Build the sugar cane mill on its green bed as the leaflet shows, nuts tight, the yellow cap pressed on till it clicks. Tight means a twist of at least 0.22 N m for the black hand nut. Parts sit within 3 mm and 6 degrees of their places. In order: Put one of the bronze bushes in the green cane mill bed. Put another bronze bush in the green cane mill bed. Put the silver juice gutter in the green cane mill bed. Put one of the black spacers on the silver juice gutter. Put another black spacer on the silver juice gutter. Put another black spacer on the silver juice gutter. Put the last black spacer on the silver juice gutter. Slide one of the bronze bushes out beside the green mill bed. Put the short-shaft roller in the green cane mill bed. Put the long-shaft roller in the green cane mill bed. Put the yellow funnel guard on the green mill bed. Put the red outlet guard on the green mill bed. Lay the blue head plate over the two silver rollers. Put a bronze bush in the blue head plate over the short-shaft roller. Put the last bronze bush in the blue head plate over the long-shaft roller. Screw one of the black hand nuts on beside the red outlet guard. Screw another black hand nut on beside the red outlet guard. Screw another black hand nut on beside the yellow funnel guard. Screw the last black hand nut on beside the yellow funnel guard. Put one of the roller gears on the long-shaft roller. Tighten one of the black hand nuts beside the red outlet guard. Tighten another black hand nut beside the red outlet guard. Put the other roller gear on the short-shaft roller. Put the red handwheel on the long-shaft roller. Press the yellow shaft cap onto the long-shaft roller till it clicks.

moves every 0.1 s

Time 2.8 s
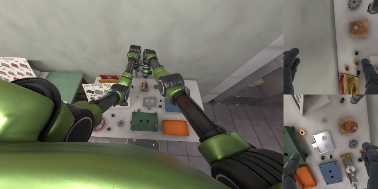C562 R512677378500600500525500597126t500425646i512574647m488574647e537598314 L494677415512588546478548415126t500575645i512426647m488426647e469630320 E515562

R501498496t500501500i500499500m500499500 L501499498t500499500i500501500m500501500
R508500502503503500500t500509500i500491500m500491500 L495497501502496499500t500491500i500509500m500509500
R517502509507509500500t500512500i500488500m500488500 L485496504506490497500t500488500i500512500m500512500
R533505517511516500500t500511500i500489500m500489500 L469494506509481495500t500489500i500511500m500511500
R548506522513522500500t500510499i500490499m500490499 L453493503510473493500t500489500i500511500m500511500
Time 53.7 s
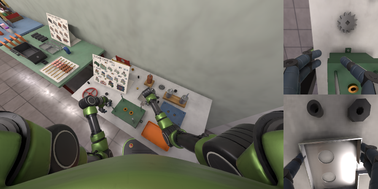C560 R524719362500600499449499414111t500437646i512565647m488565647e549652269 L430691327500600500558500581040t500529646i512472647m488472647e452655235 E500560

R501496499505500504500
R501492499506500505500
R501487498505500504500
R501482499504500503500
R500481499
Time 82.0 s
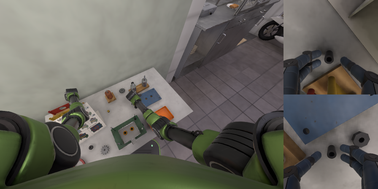C560 R481726362500600500509500400039t500471645i512528646m488528647e534646278 L357726333500600500481500402040t500529646i512472647m488472647e411635289 E500560

hold
Rt500504500i500495500m500495500 Lt500495500i500505500m500506500
hold
Rt500504500m500495500 Lt500495500i500505500
Rt500504500i500496500m500495500 Lt500495500i500505500m500506500
Rt500504500i500496500m500495500 Lt500495500i500505500m500506500
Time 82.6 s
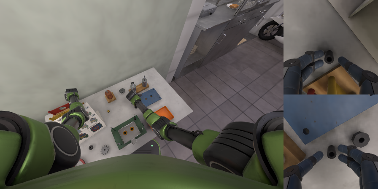C560 R481726362500600500509500400029t500476645i512523646m488523647e534646278 L357726333500600500481500402029t500524646i512478647m488478647e411635289 E500560

Rt500504500i500496500m500495500 Lt500495500i500505500m500506500
Rt500504500i500496500m500495500 Lt500495500i500505500m500506500
Rt500504500i500496500m500495500 Lt500495500i500505500m500506500
Rt500504500i500496500m500495500 Lt500495500i500505500m500506500
Rt500504500i500496500m500495500 Lt500495500i500505500m500506500
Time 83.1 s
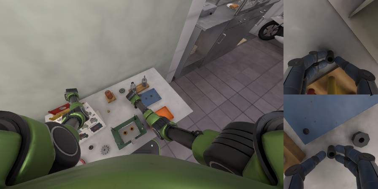C560 R481726362500600500509500400018t500481645i512518646m488516647e534646278 L357726333500600500481500402015t500517646i512484647m488486647e411635289 E500560

Rt500504500i500496500m500495500 Lt500499500i500501500m500503500
Rt500504500i500496500m500495500 Lt500496498i500503498m500504498
Rt500499500i500498500m500495500 Lt500492496i500506497m500506497
Rt500502499i500498499m500498499 Lt500488495i500509496m500508496
Rt500507497i500496498m500496497 Lt500490496m500506497
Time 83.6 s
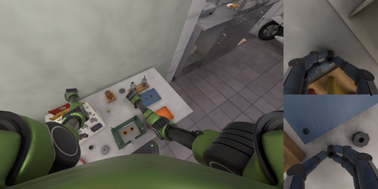C560 R481726362500600500509500400011t500484646i512514647m488511647e534646278 L357726333500600500481500402010t500514645i512485646m488490646e411635289 E500560

Rt500512495i500493497m500494496 Li500510497
hold
Rt500509497m500493498
Ri500492497 Lm500504499
hold
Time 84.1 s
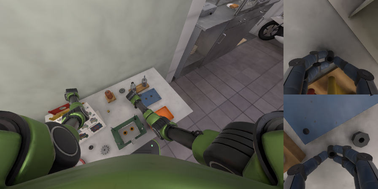C560 R481726362500600500509500400008t500486644i512514646m488511646e534646278 L357726333500600500481500402008t500513645i512485647m488491645e411635289 E500560

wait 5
Li500511496
hold
hold
R501493499 L501492499
R501482499 L501481499
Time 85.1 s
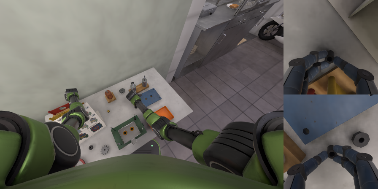C560 R481726362500600500509500400008t500486645i512514646m488511646e534646277 L357725333500600500481500402008t500513645i512485647m488491646e411636289 E500560

R501473499 L501472499
R501469499 L502469499
R501474499 L502474499
L502484498
L501492499
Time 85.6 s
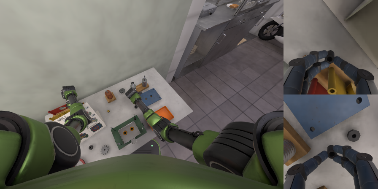C560 R481716362499600500509500400008t500486645i512514646m488511646e535648276 L357716333500600500481500402008t500513645i512485647m488491646e414639286 E500560

hold
hold
hold
R508495487500502500500 L510495507501506500500
R516491474500504500500 L521491516501513500500
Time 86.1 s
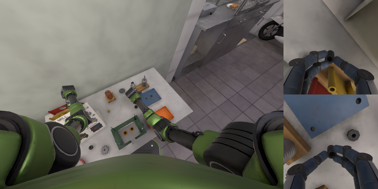C560 R482715361500600500509500400008t500486645i512514646m488511646e536648275 L357715333500600500480500402008t500513645i512485647m488491646e415639285 E500560

R526486458499506500500 L536486527501522500500t500492497i500512495m500503499
R533483448499508500500 L546483533501527500500
R537481442499509500500 L554481533501530500500
R538481440499509500500 L559480530501532500500
R538481439499510500500 L562480523501532500500
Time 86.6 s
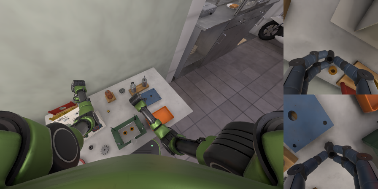C560 R494709342499600499498499400008t500486645i512514646m488511646e549655257 L375709346500600501447501415008t500514645i512485647m488491646e426644285 E500560

R538482438498511500500 L565481517501532499500
R538484438498511500500 L566481509501532499500
R538485438498512500500 L567481503500532499500
R538485438498512500500 L567481496500531499500
R538484438498513500500 L567481491500531499500
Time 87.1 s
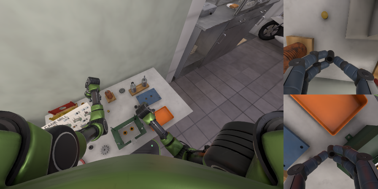C560 R507703320498600498485498401008t500486645i512514646m488511646e565655238 L398702351501600501417502444008t500514645i512485647m488491646e439650276 E500560

R538483438498514500500 L566482484500531499500
R537482438498516500500 L564482478500531499500
R536480438498517500500 L561483472500530498500
R534479440498518500500 L558483466500529498500
R528481449499516500500t500508497m500492496 L554483460500529498500
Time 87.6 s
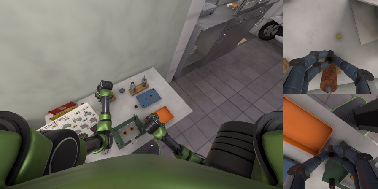C560 R523695293497600497462496408008t500486645i512514646m488511646e584650224 L426694342503600500401503487008t500514645i512485647m488491646e447655260 E500560

R521484460499513500500 L550483455500529499500
R512490476499509500500 L546484451500528499500
R506495488 L541485451499527499500
L533487456499522498500
L524490465499517498500
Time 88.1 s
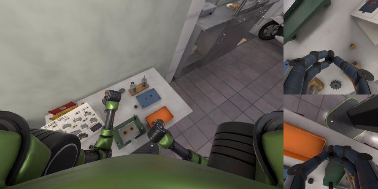C560 R529691283496600497451495413008t500486645i512513646m488510646e593646223 L445688324503600499403503526008t500514645i512485647m488491646e447656239 E500560

L514494478500510499500
L506497488
hold
hold
L500500500499500499500
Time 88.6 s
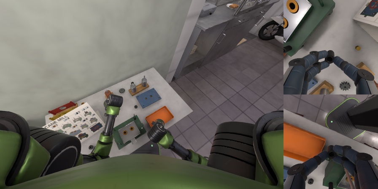C560 R529691283496600496451495413008t500486645i512513646m488510646e593646223 L449686319504600498406504534008t500514645i512485647m488491646e445655233 E500560

hold
hold
hold
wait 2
R499500498 L499500499
hold
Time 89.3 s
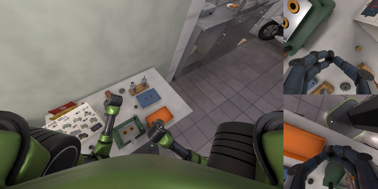C560 R529691283496600496451495413008t500486645i512513646m488510646e593646223 L449686319504600498406505534008t500514645i512485647m488491646e446655234 E500560

hold
R499500499
Rm500493498 Li500513494
hold
hold
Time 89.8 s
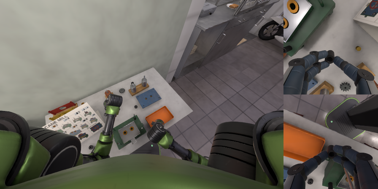C560 R529691283496600496451495413008t500486645i512513646m488511646e593646223 L448687319504600498406505534008t500514645i512486646m488491646e446655233 E500560

R500498500 L500498500
R500492500e500492499 L500492500e500492499
R500483500e500483499 L500483500e500483499
R500473499e500475500 L500474499e500475499
R500467499e499473500 L500467499e500472501
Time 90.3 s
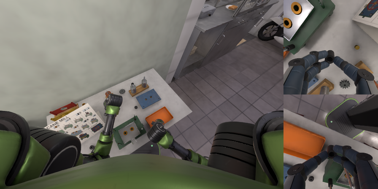C560 R529690283496600496451495413008t500486645i512513646m488511646e593646223 L448686319504600498406505534008t500514645i512486646m488491646e446655234 E500560

R500466499e499472500 L500466499e500472501
R499468499e499472500 L500468499e500472501
R500470499e499472500 L500471499e500472500
R500472499e500472500 L500473499e500472499
R500474499e500472499 L500474499e500472499
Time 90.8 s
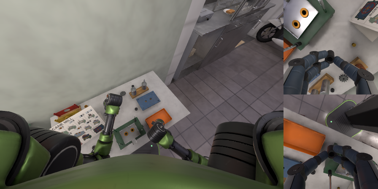C560 R529689283496600496451495413008t500486645i512513646m488511646e593648223 L449685319504600498406505534008t500514645i512486646m488491646e446656234 E500560

R500480499e501472499 L500479499e499472497
R500488499
hold
hold
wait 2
B500499507
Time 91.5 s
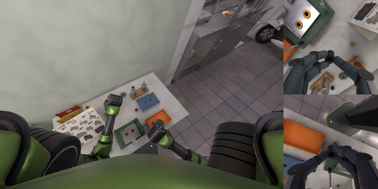C560 R529691283496600496451495413008t500486645i512513646m488511646e593646223 L449687319504600497406505534008t500514645i512486646m488491646e445655233 E500560

B499498520
B498497536
B498495549
R499499499 L499499499 B497494561
B497493569
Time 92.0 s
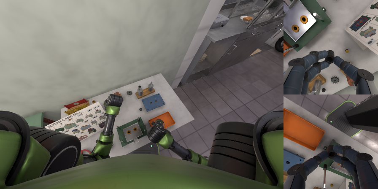C560 R529691283496600496451495413008t500486645i512513646m488511646e594646223 L449687319504600497406505534008t500514645i512486646m488491646e446655233 E500560

B497493574
B497492576
B497493576
B497493571
B497494564
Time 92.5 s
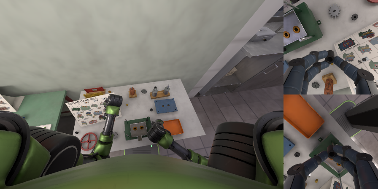C560 R528691283496600496451495413008t500486645i512513646m488511646e593646223 L448687319504600498406505534008t500514645i512486646m488491646e445655233 E500560

B497495553
B498496541
B499498526
B500499512
hold
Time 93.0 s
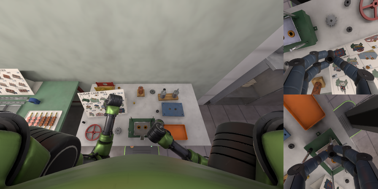C560 R528691283496600496451495413008t500486645i512513646m488511646e593646223 L448687319504600498406505534008t500514645i512486646m488491646e445655234 E500560

hold
hold
hold
R499504498 L513500496500505500500
R498507497 L527501492500511500500
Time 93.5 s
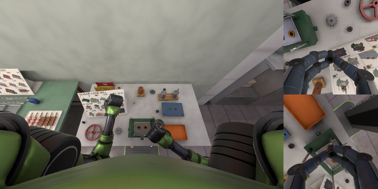C560 R528691283496600496451495413008t500486645i512513646m488511646e593646223 L450687318504600497407505536008t500514645i512486646m488491646e445655233 E500560

R498509497 L545502488500518500500
R499509497 L556503485500522500500
R500507498 L563503484500525500500
R500507499 L563504483500525499500
R500507499 L552508486500520499500
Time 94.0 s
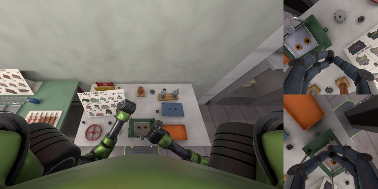C560 R528695282496600496451495413008t500486645i512513646m488511646e594646224 L473688313502600496423504563008t500514645i512486646m488491646e441655233 E500560

R500508499t500507498i500491497m500492497 L536512490500514499500
L519511494
L508507497
L502502499500501499500
hold
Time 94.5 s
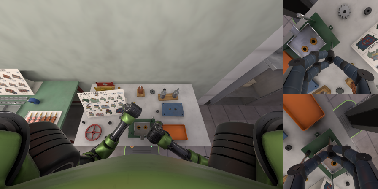C560 R528696282496600496451495413008t500485645i512512646m488510646e594646224 L480691311503600496429504570008t500514645i512486646m488491646e440655235 E500560

R500500500
L500500499
hold
R499506499 L500502499501500499500
R499517499 L500505500
R500529499 L500507501502500499500
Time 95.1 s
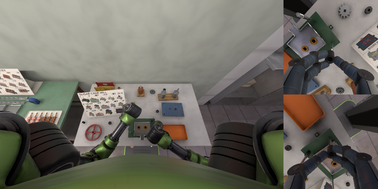C560 R528698282496600496451495413008t500485645i512512646m488510646e594646224 L480692311503600497429505570008t500514645i512486646m488491646e439655234 E500560

R500536499 L500507501
R500540499 L500506500
R500542499 L500506499m500502500
R500542499t500509496i500493497m500494497 L500507499
R500539499 L500508500
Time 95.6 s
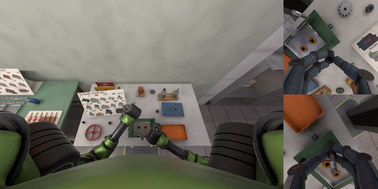C560 R528714282497600496451495413008t500486645i512512646m488510646e594646224 L480695312504600498429504570008t500514645i512486646m488491647e439655233 E500560

R500533499 L500507500
R500524499
R500516499
hold
hold
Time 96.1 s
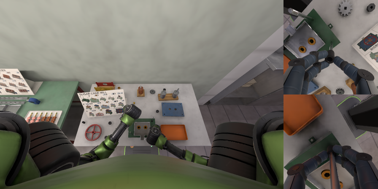C560 R528724282496600496451495413008t500486645i512513646m488510646e592647225 L480697312504600498429504570008t500514645i512486646m488491647e439655233 E500560

hold
hold
R500499499t500504499i500496499m500496499 L500511499
Rt500501500i500499500m500499500 L500523499
R500498500t500499500i500502500m500502500 L500534499
Rt500497500i500503500m500503500 L500539499
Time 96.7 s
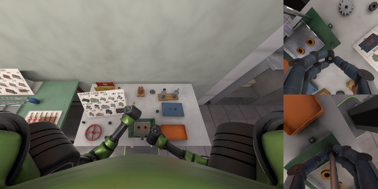C560 R528724282496600496451495413010t500485645i512514646m488511647e593647225 L480702312504600498429504570008t500514645i512486646m488491647e438655232 E500560

Rt500496500i500504500m500504500 L500542499
R500497499t500494500i500506500m500508500 L500543499
R500487499m500508500 L500541499
R500475499m500506500 L500537499
R500461500 L500529499
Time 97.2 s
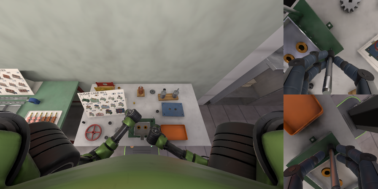C560 R528722282496600496451495413023t500479645i512520646m488519646e593647224 L480718312504600498429504570008t500514645i512486646m488491647e438655232 E500560

R500451500 L500520500
R500446499 L500511500
R500445499
R500453499
R500463499
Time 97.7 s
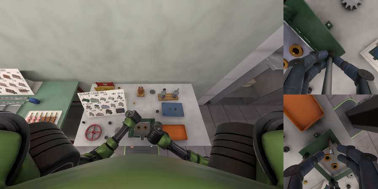C560 R528700282496600496451495413025t500478645i512521646m488521647e595646223 L480724312504600498429504570008t500514645i512486646m488491647e439655233 E500560

R499478499
R499489500
hold
R500499500
Lt500492497i500512495m500503498
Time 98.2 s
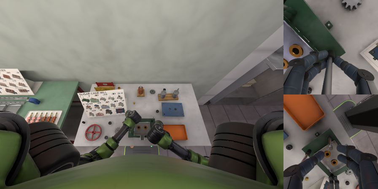C560 R528695282496600496451495413025t500478645i512521646m488521647e594646224 L480724312504600498429504570008t500514645i512486646m488491647e439655233 E500560

hold
Lt500496499i500506498m500501499
L500499499t500499500i500501500m500500501
Lt500501500i500499500m500498501
L500498499t500503500i500497500m500497501
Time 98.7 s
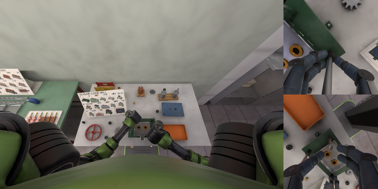C560 R528695282496600496451495413025t500478645i512521646m488521647e594646224 L480724312504600498429504570010t500515645i512485646m488491647e439655233 E500560

Lt500504500i500496500m500496500
Lt500508500i500492500m500487500
L499491499t500512500i500488500m500483499
L499478500i500491500m500486500
L499461500i500495500
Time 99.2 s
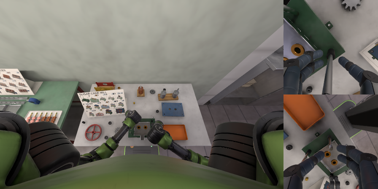C560 R528695282496600496451495413025t500478645i512521646m488521647e594646224 L480723312504600498429504570032t500525645i512475646m488478647e438655232 E500560

L500447500
L499438499
L499434499
L486443499500499500500
L466460499500496500500
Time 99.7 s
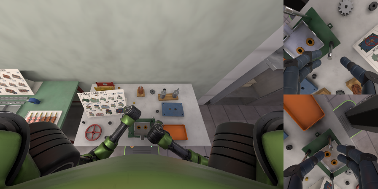C560 R528695282496600496451495413025t500478645i512521646m488521647e594646224 L479698312504600499429504570039t500529645i512472646m488473647e438655232 E500560

L446482499500493500500
L434500499500491501500
L431513499500491501500
L430521499500491501500
L431526500500491502500
